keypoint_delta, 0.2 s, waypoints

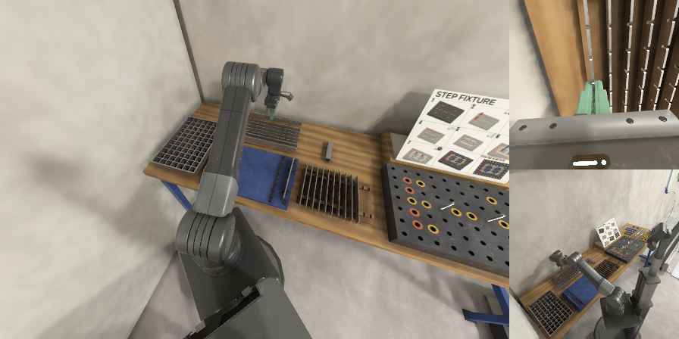R 98 620 815, -1 100 0, -31 0 -95, 2. Base. Head -32 54. Camera 659, 0 81 58, 100 0 0

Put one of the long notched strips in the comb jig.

R493468478498499494501499503 B500500500 E496500
